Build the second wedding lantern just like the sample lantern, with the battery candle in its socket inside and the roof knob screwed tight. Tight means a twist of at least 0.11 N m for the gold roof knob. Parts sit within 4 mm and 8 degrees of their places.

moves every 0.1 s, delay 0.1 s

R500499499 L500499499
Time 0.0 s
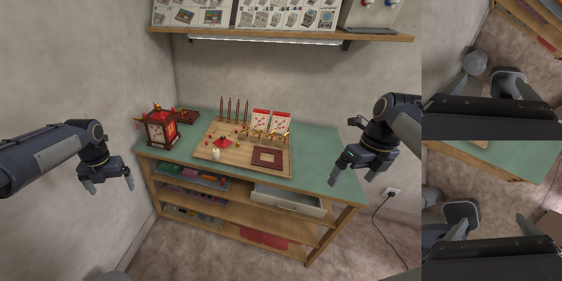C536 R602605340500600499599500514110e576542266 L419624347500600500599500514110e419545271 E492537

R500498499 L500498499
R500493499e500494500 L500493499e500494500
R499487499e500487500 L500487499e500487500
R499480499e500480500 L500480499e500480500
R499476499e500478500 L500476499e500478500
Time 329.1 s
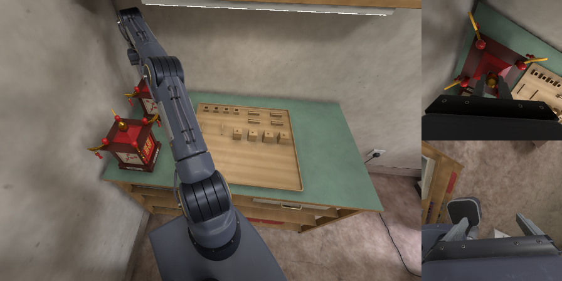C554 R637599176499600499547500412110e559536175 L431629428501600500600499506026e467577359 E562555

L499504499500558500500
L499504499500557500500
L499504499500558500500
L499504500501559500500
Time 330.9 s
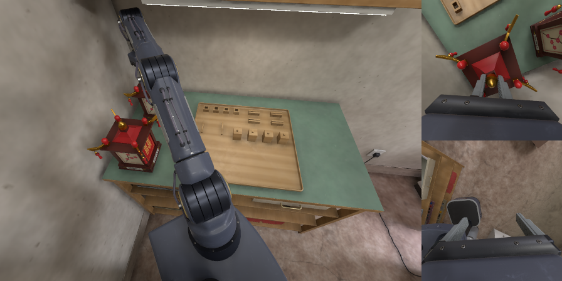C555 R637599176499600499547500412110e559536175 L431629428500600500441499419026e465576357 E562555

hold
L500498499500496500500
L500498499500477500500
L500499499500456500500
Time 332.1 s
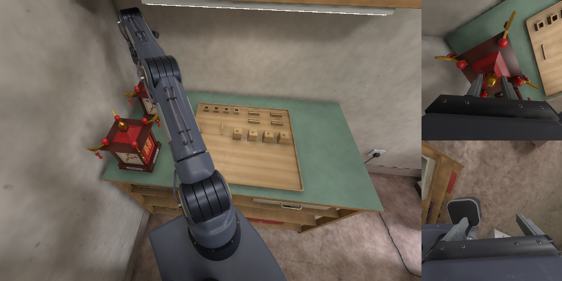C555 R637599176499600499547500412110e559536175 L430629428500600499584499446040e466577358 E562555

L500499499500441500500
L500499499500443500500
L500499499500442500500e506500502
L500499499500443500500
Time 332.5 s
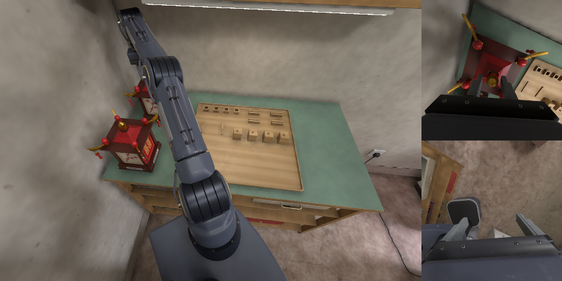C555 R637599176499600499547500412110e559536175 L431629427501600500597500526040e467577359 E562555

L500499499500441500500
L500499499500442500500
L500499499500442500500
L499499499500443500500
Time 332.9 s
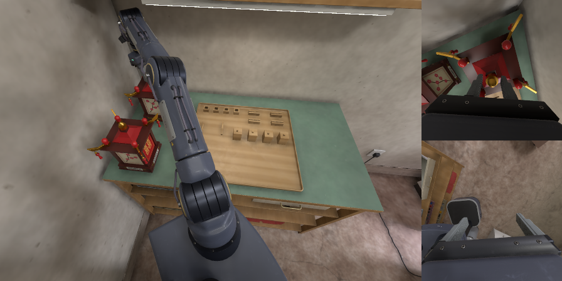C555 R637599176499600499547500412110e559536175 L431629427500600500547500589040e469577360 E562555

L499499499501442500500
L499499498501442500500
L500498498500442500500
L500499499500441500500
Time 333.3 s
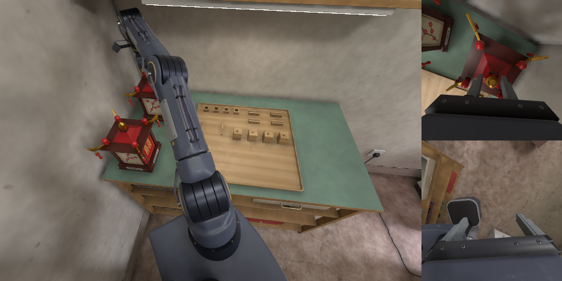C555 R637599176499600499547500412110e559536175 L431629427500600501467499595040e470577360 E562555

L500500500500441500500
L500499499500443500500
L500499499500442500500
L500499499500441500500
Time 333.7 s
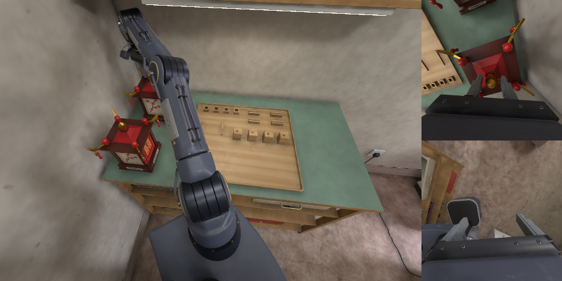C555 R637599176499600499547500412110e559536175 L431629427500600500408500540040e471578360 E562555

L500499499500442500500
L500499499500447500500
L500499499500464500500
hold
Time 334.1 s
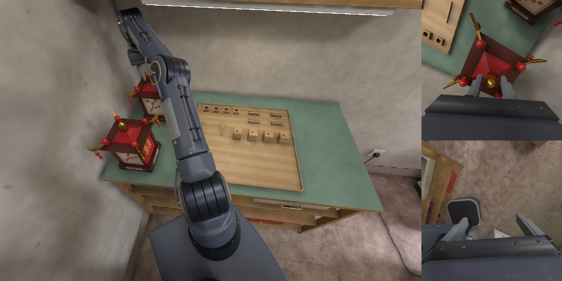C555 R637599176499600499547500412110e559536175 L431629428500600500407500464040e471578361 E562555

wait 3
L500499499500500500497
hold
hold
L500499499
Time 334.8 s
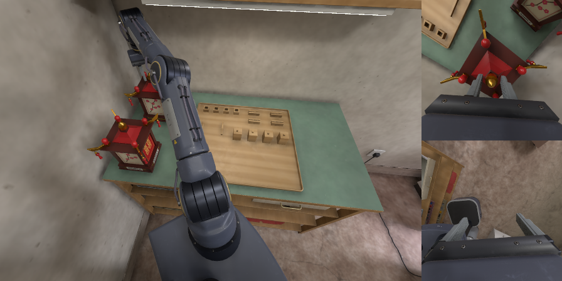C555 R637599176499600499547500412110e559536175 L431629428500600500409500459039e471579361 E562555

hold
L500499499501500500497
hold
L500499499500500500497
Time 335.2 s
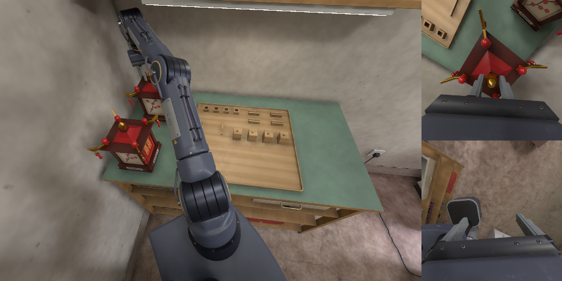C555 R637599176499600499547500412110e559536175 L431629428500600500409500459034e472578361 E562555

hold
L500499499500500500497
hold
L500499498500500500497
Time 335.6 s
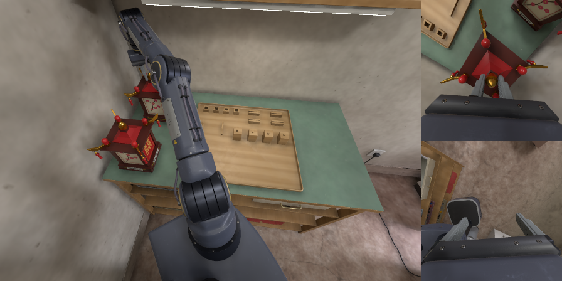C555 R637599176499600499547500412110e559536175 L431629428500600500409500459028e472578361 E562555

hold
L500499499
L500499499500504500500
L500500499500523500500
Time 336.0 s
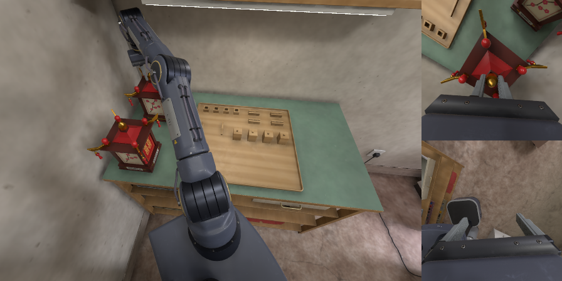C555 R637599176499600499547500412110e559536175 L431629428500600500409500460027e472578361 E562555

L500500499500544500500
L500500499500554500500
L500501499501558500500
L500501499501558500500
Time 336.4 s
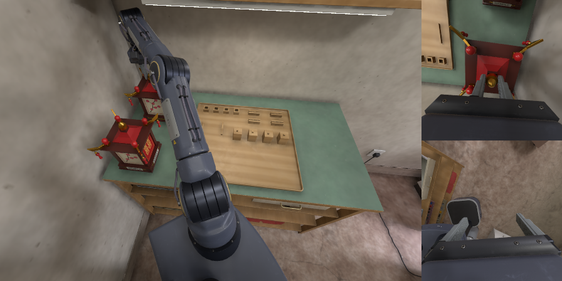C555 R637599176499600499547500412110e559536175 L431629428500600500402500518027e471578361 E562555

L500501499500559500500
L500501499500558500500
L500501499500558500500
L500501499500557500500
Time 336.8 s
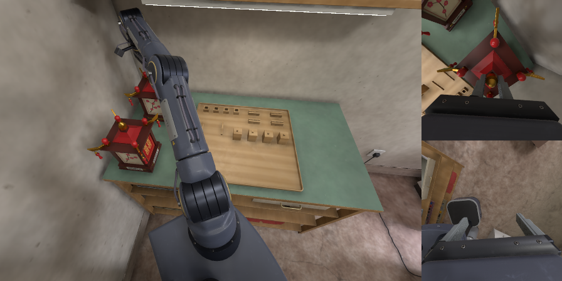C555 R637599176499600499547500412110e559536175 L431629427500600501447499585027e470577360 E562555

L499501499500558500500
L499501499500558500500
L500501499500557500500
L500501499500558500500
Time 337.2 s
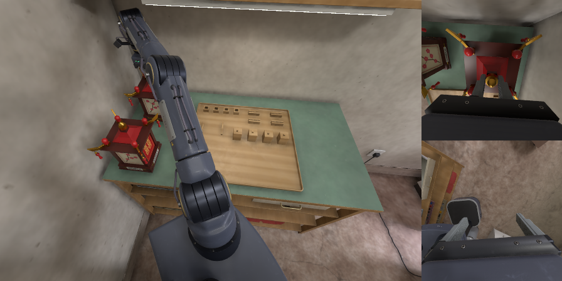C555 R637599176499600499547500412110e559536175 L431629427500600501526499596027e469576359 E562555

L500501499500557500500
L499501499500558500500
L500501499500557500500e500503501
L500502499500558500500e501502501
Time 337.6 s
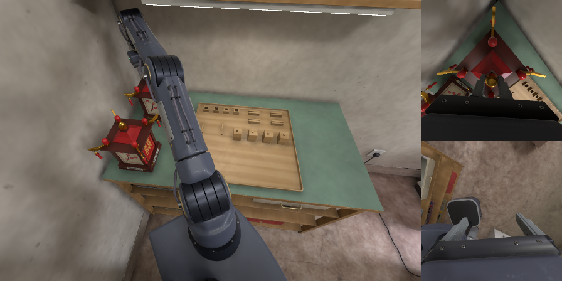C555 R637599176499600499547500412110e559536175 L431629427501600500588499547027e468576359 E562555

L500502499500558500500
L499502499500558500500
L499502499500555500500
L500502499500534500500
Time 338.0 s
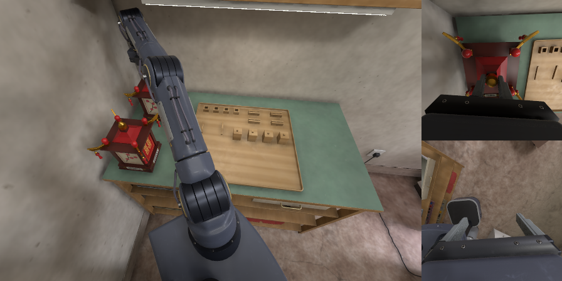C555 R637599176499600499547500412110e559536175 L431629428501600500594499467027e468577359 E562555

L500502499500514500500
hold
hold
hold
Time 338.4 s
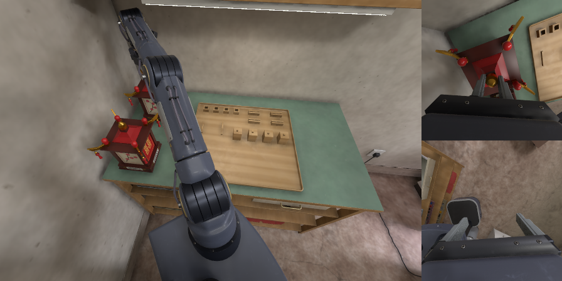C555 R637599176499600499547500412110e559536175 L431629428500600500585500448027e467576359 E562555

L499502499500517500500
L499502499500536500500
L499502499500546500500
L500502499500547500500
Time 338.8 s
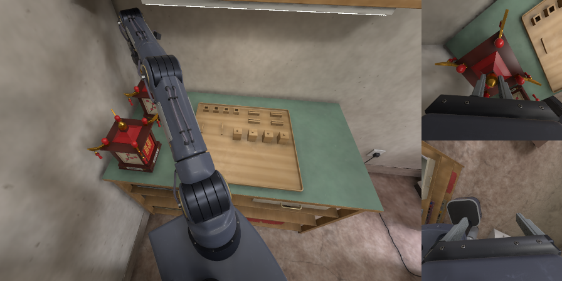C555 R637599176499600499547500412110e559536175 L431629428500600500565500424027e467576358 E562555

L500502499500547500500
L500502499500547500500
L499502499500546500500
L499502499500546500500
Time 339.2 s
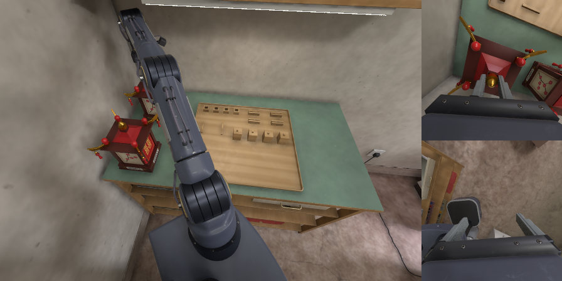C555 R637599176499600499547500412110e559536175 L431629428500600500504500400027e466576358 E562555

L500502499500547500500
L500502499500544500500
L499502499500528500500
L499502499500511500500
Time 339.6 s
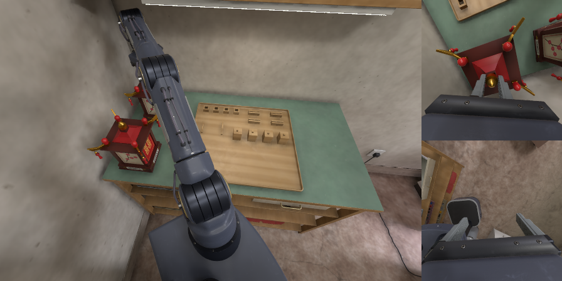C555 R637599176499600499547500412110e559536175 L431629428500600500444500417027e465576357 E562555

hold
hold
L500500499
L500499499500499500513
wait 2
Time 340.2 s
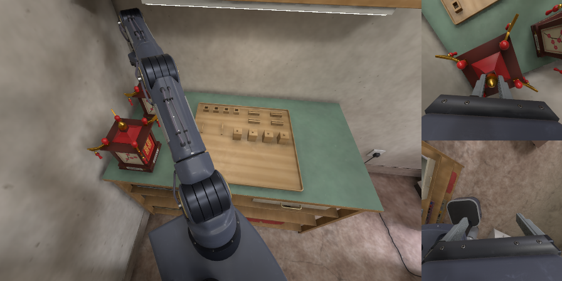C555 R637599176499600499547500412110e559536175 L431629428500600500441500419027e465575357 E562555

hold
hold
hold
L500499499500496500500
